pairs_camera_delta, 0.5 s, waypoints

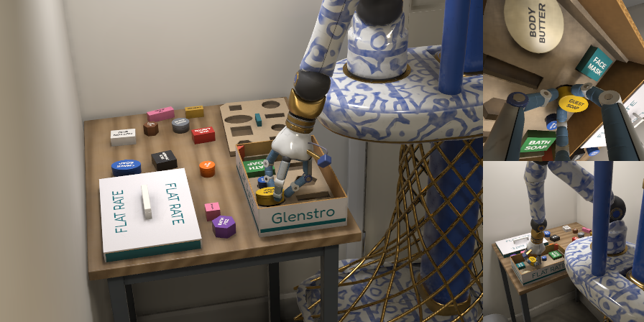R 83 65 1738, -24 90 37, -95 -14 -30, 28, tips 0 -18 144, 22 9 146, -23 9 146. Base. Camera 959, -5 -87 -50

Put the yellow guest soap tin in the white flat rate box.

position x=+0 y=+0 z=+0 rotation rx=+0.1 ry=+0.7 rz=-0.2 grip=+6 thumb thumb_x=+0 thumb_y=-3 thumb_z=+0 index index_x=+3 index_y=+2 index_z=+0 middle middle_x=-3 middle_y=+2 middle_z=+0 | base forward=+0 left=+0 turn_left=+0.0
